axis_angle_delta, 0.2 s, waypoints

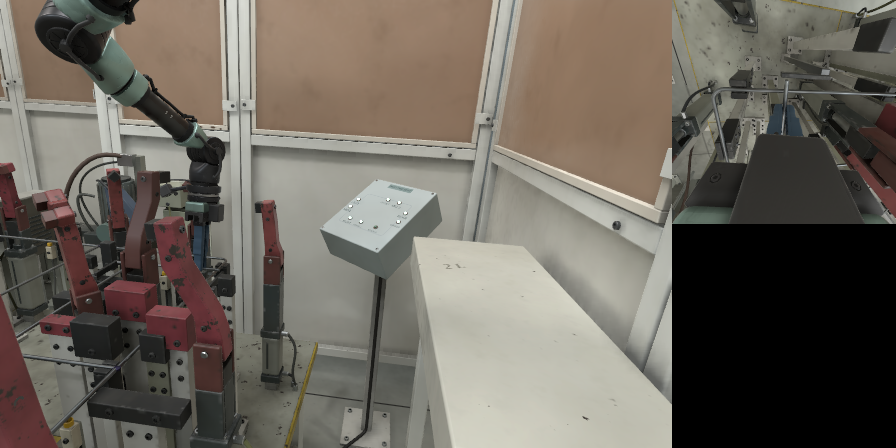R 119 309 820, -14 -10 -99, -70 -69 17, 5. Camera -143 -479 1173, 60 75 -30, 79 -61 5

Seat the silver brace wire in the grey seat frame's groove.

position: 0.0 0.0 0.8; rotation: 0.65 0.76 0.07 1.2; gripper: 0.0
